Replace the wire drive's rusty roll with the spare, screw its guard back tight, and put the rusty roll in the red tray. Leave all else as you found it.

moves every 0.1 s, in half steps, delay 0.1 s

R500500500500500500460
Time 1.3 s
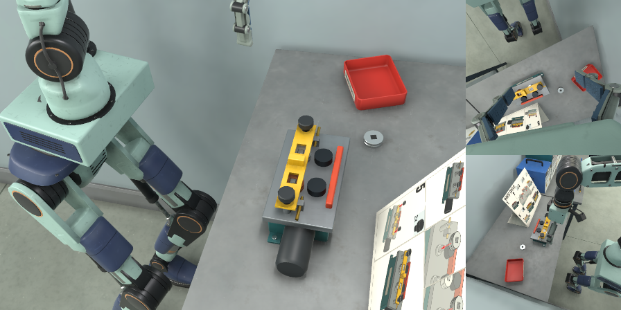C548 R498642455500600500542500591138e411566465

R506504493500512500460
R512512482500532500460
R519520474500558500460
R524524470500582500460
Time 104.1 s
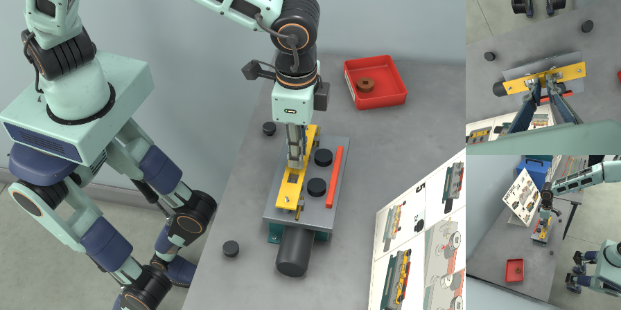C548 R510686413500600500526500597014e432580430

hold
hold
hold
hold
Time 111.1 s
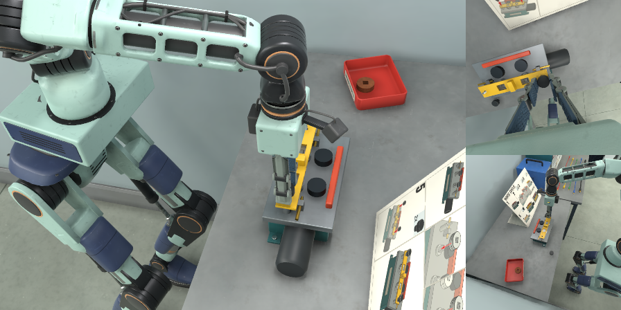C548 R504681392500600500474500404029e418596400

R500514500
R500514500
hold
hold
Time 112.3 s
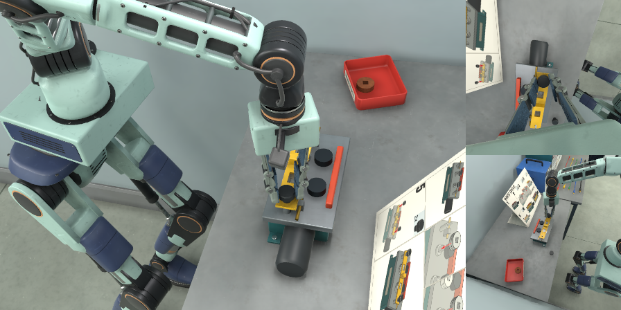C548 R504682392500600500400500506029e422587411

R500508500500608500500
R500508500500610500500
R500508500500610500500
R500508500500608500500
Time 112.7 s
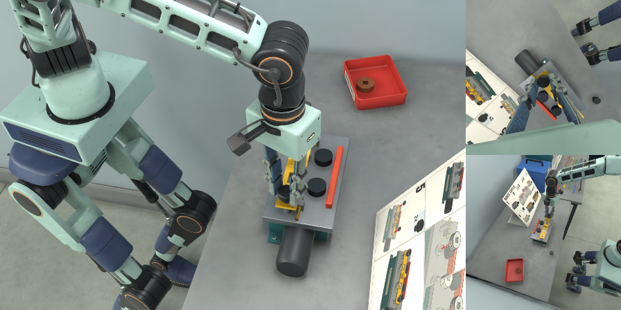C548 R504683392500600500436500577029e425584418

R500506500500610500500e510492522
R500506500500610500500
R499506498500610500500
R499506498500608500500
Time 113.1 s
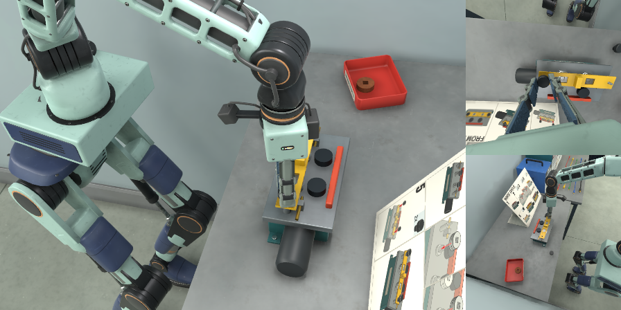C548 R504683392500600500513500599029e428582423

R499506498500608500500
R499506498498608501500
R499506498498610501500
R499506498500608500500e510496513
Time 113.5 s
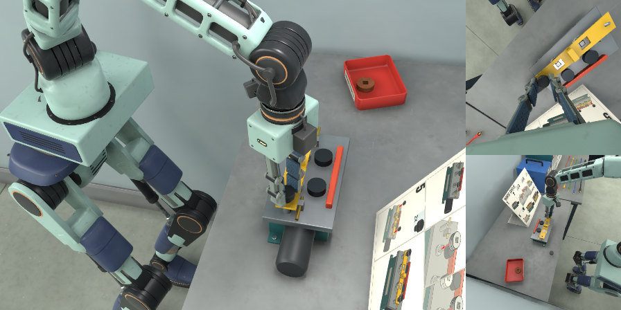C548 R504683392500600500581500558029e431580428

R499506498500608500500
R498506496500608500500
R498506496500608500500
R498506496498610501500
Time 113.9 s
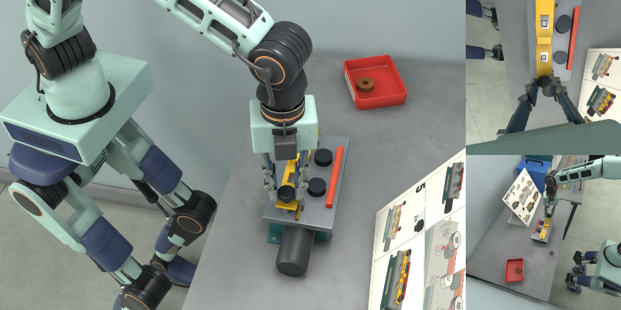C548 R504683392500600501598500481029e433579432

R498506496498610501500
R498506496500610500500
R498506496500610500500e510500513
R497506497498608501500
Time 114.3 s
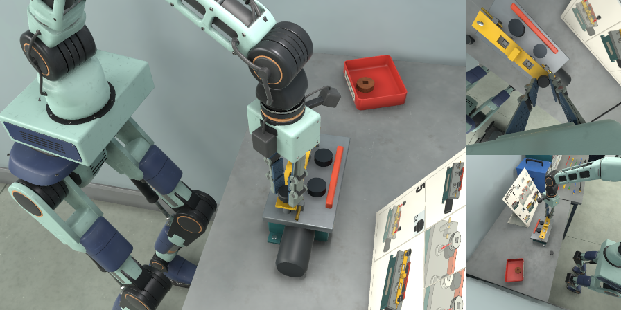C548 R504683392500600501552500415029e436579436

R497506497500608500500
R497506497500608500500
R497506497498596501500
R497506497501580502500
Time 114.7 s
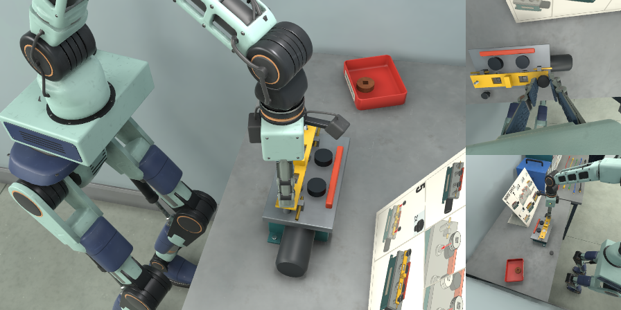C548 R504683392501600500479500402029e438579439

R497506497501570502500
R497506499500542500500
Re508502509
hold
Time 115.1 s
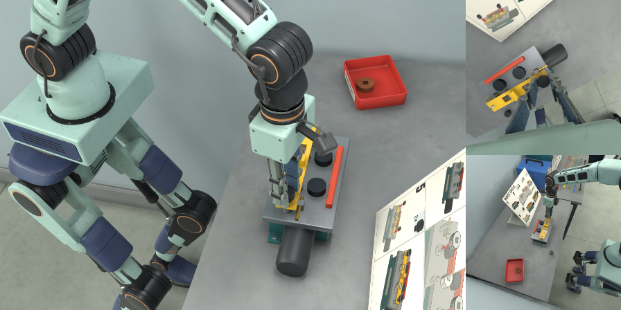C548 R504683392501600500448500415029e440579442

hold
R497506497501500502515
R497506499501500502512
hold
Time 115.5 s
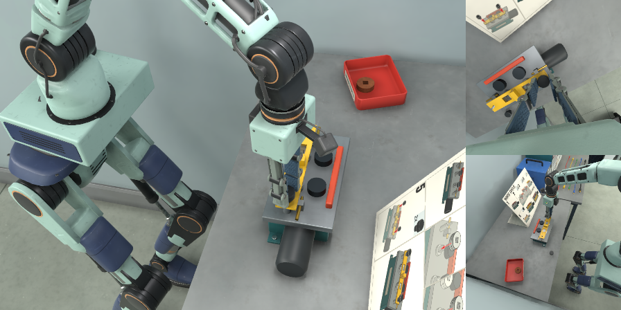C548 R504684392500600500448500414035e441579442

hold
R500498500500490500500
R500500500500450500500
R500500500500412500500
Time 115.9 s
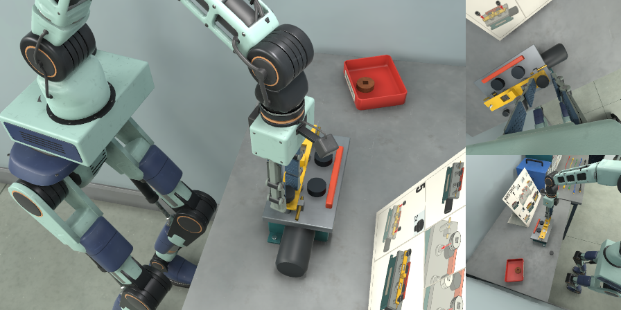C548 R504684392500600500455500411041e440579442

R500500500500396500500
R500500500500394500500
R500500500500394500500
R500500500500394500500
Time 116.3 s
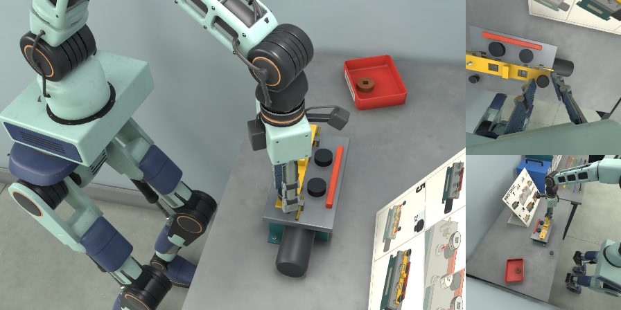C548 R504684392500600500542500409041e438579438

R500498500500394500500e484500479
R500500500500392500500
R500500500500394500500
R501500502501392502500
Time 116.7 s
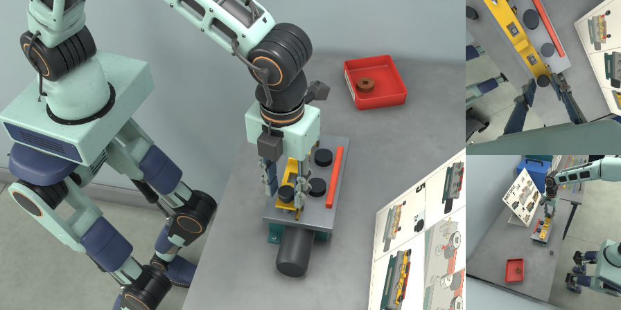C548 R504683392500600500595500469041e435579434

R500500500501394502500
R499500498500396500500
R500500500502392499500
R501500502500394500500
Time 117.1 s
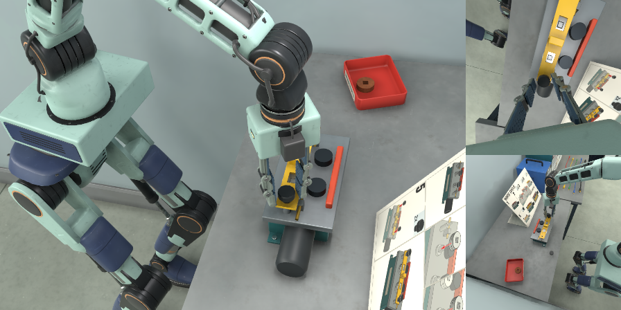C548 R504683392500600500588500547041e432580430

R500502500500392500500e485506476
R500500500500392500500
R499500498500394500500
R501500502501394502500
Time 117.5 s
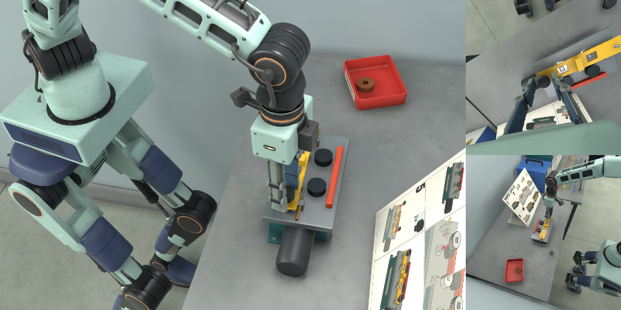C548 R504683392500600500524500597041e429581426

R500500500501396502500
R500500500500394500500
R500500500500394500500
R501500502500394500500e485510471
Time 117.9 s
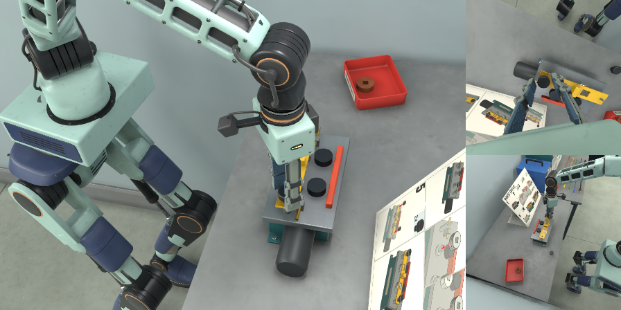C548 R504683392500600500446500584041e427582421

R500500500500394500500
R497500499500394500500
R501500502500392500500
R501502502500394500500
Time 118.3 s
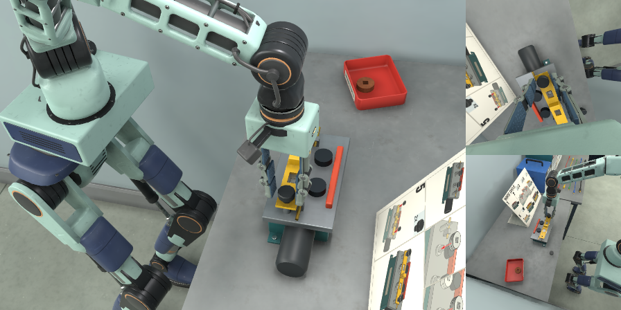C548 R504683392500600500402500519041e424585415

R500500500500392500500e486520467
R500500500500392500500
R502500499500394500500
R500500500500392500500
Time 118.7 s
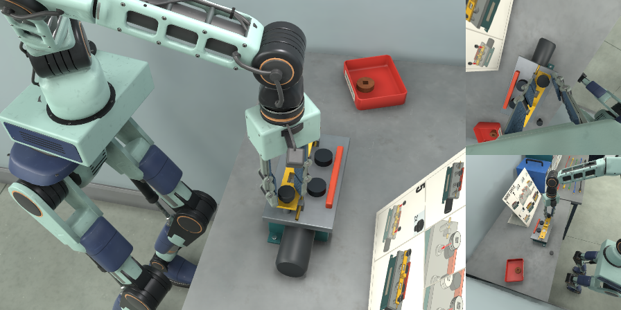C548 R504683392500600500420500440041e421589409

R500500500500396500500
R498500501501404502500
R501500502500444500500
R500502500500482500500
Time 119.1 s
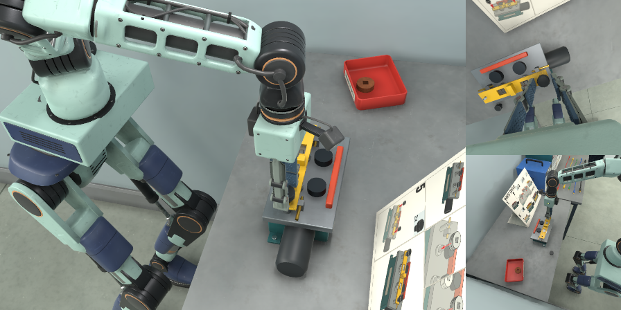C548 R504683392500600500473500404041e419593404

R500500500500498500500
R500500500500500500460
R500500500e498506495
hold
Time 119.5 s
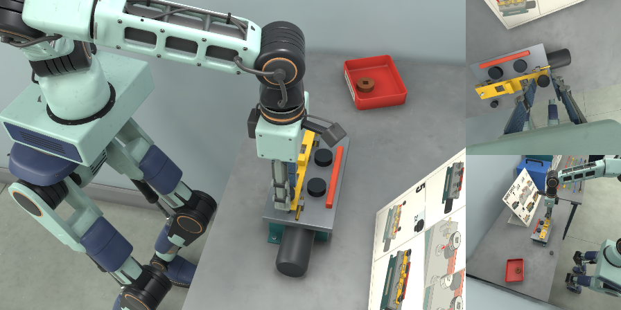C548 R504683392500600500474500404031e419594403

hold
hold
hold
hold
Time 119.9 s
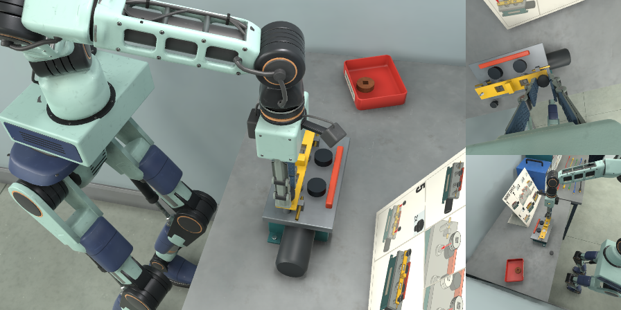C548 R504683392500600500474500404028e418594403

hold
R501500502500546500500
R501500502500592500500
R500500500500604500500
R500500500500606500500
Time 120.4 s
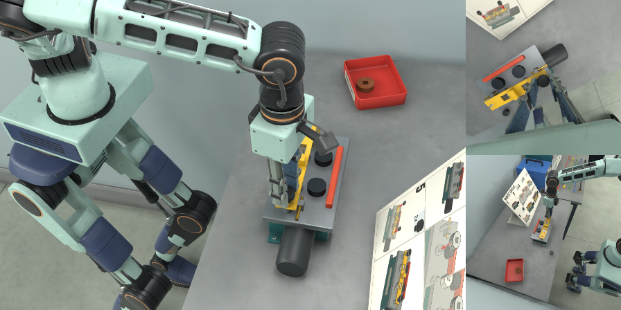C548 R504683392500600500443500418028e420591406

R500500500500606500500
R500500500500610500500
R500500500500608500500
R499500498500606500500e510486522
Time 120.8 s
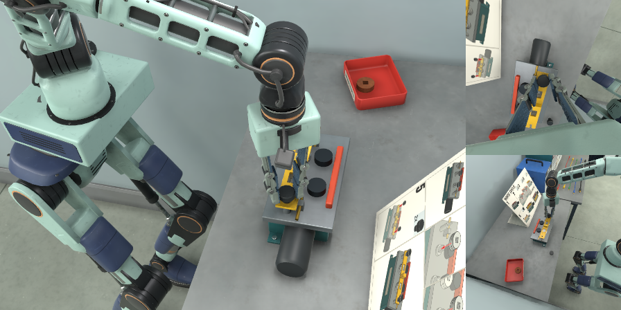C548 R504683392500600500400500496028e424585415

R499500498500608500500
R497500499500606500500
R497500499500606500500
R497500499498608501500
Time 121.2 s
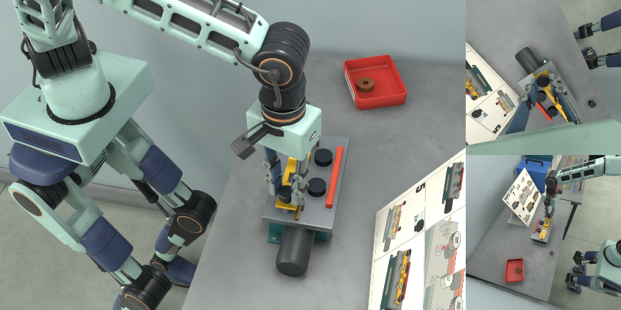C548 R504683392500600500429500570028e426583420

R497500499498608501500
R497500499500608500500
R497500499498608501500e509494520
R496500500498606501500
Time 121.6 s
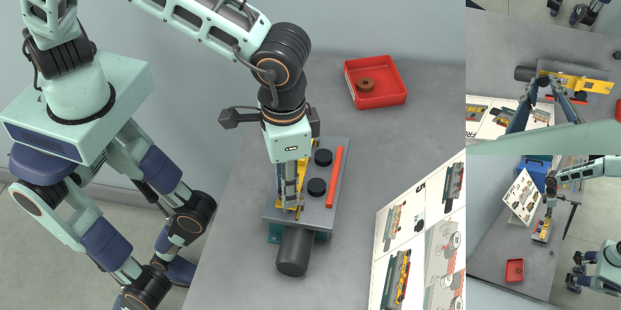C548 R504683392500600500503500600028e429581425

R496500500500606500500
R496500502500608500500
R496500502501606502500
R496500502501606502500
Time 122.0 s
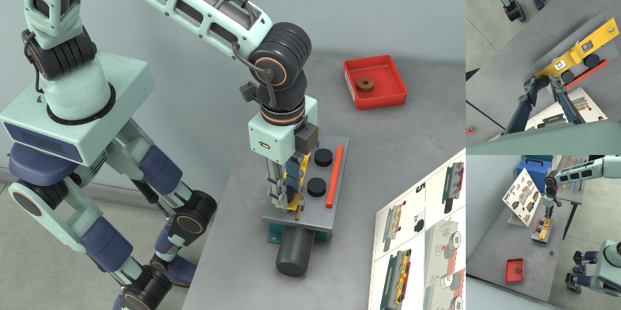C548 R504683392500600500575500566028e432580430

R496500502500606500500
R498500501500606500500
R498500501500606500500
R498500501500608500500e507498512
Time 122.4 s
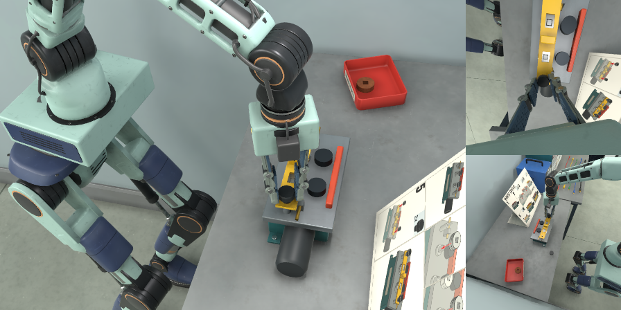C548 R504683392500600500600500491028e435579434

R498500501500608500500
R498498501500606500500
R498498501500606500500
R500498500500606500500
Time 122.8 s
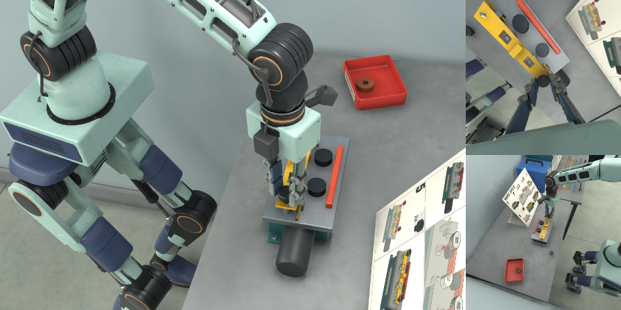C548 R504683392500600500561500421028e437579437

R500498500500608500500
R500498500500606500500
R500498500500606500500
R500498500500602500500
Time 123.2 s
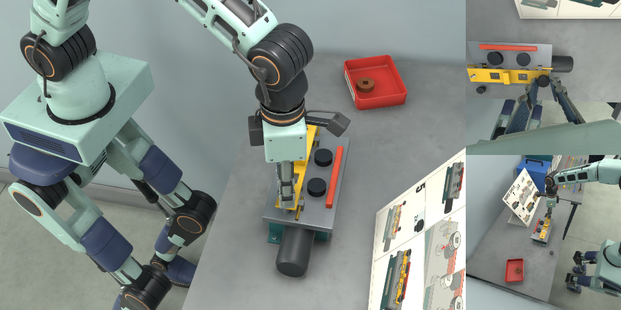C548 R504683392500600500484500401028e440579441

R500498500500564500500
hold
hold
R499498498500500500500
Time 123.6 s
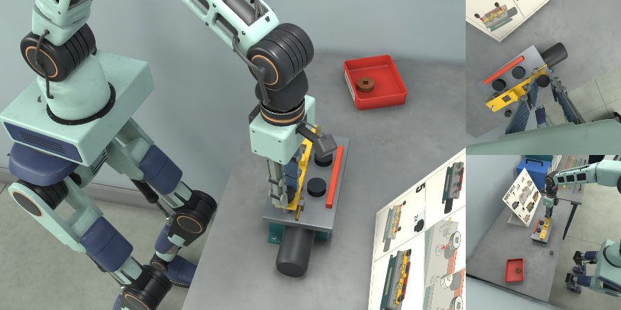C548 R504683392500600500448500415028e441579443

R499498498500500500514
R499498498500500500512
hold
hold
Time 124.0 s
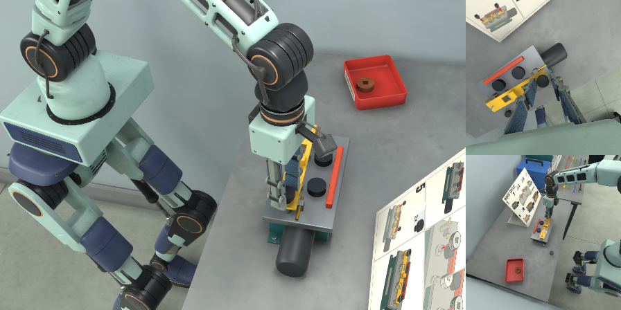C548 R504683392500600500448500415041e441579443

R501502502500492500500
R501502502500454500500
R500500500500414500500e486498482
R499500498500398500500
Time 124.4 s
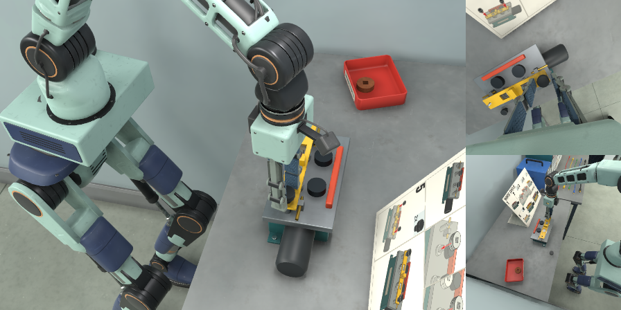C548 R504683392500600500470500405041e439579441

R499500498500394500500
R501500502500394500500
R501500502500394500500
R500500500500392500500
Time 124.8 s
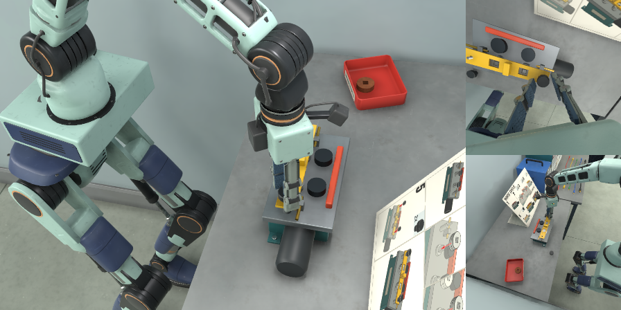C548 R504683392500600500539500408041e438579438

R500500500500392500500
R500500500500394500500
R500500500501394502500e486502478
R500500500501394502500
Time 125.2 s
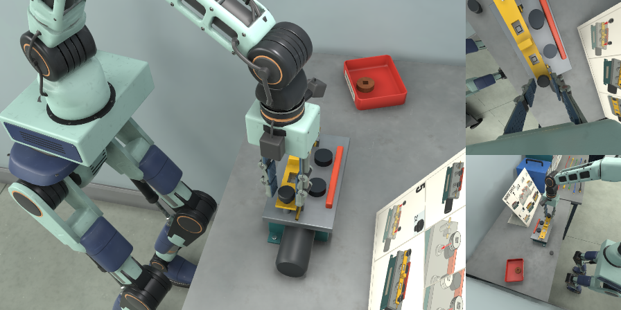C548 R504683392500600500597500477041e434579433

R499500498500396500500
R500500500500396500500
R500500500500392500500
R500502500500394500500
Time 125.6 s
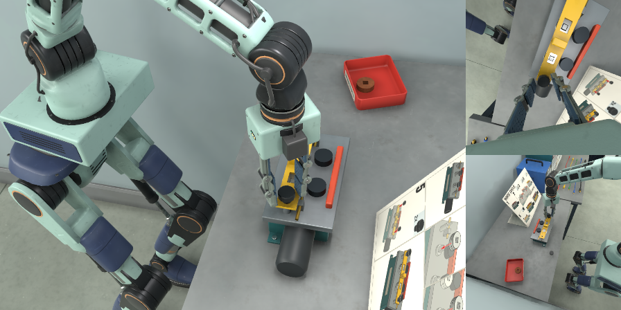C548 R504683392500600500589500546041e432580431

R501502502501394502500
R500500500501394502500
R500500500500394500500e484508474
R498500501500394500500
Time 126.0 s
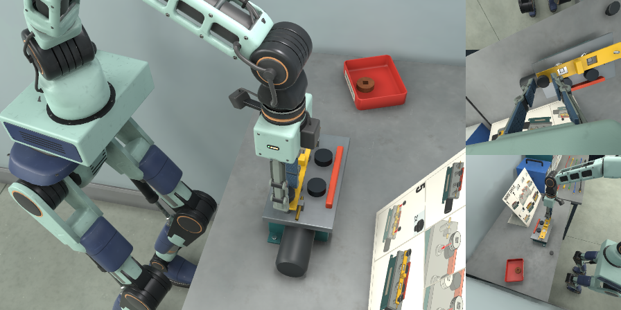C548 R504683392500600500517500599041e429581425

R500500500500394500500
R501500502500392500500
R500500500500394500500
R500500500501392502500
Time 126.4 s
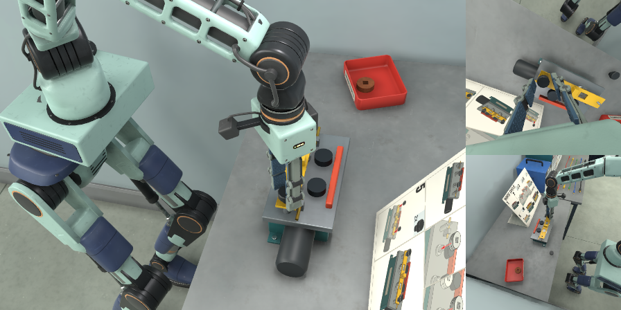C548 R504683392500600499439501579041e426583420

R500502500501394502500e486514469
R500500500500396500500
R500500500500394500500
R500500500500392500500
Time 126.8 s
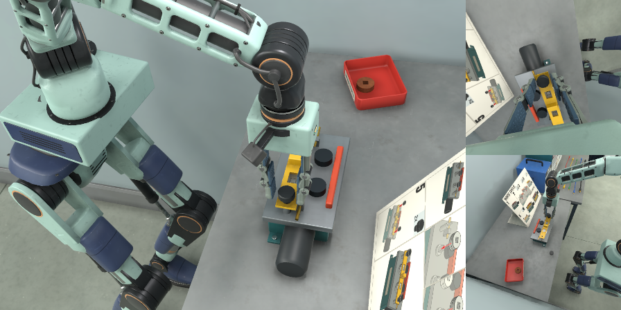C548 R504683392500600500401500510041e423586414

R500502500500394500500
R500500500500392500500e485524465
R500500500500392500500
R500500500500392500500
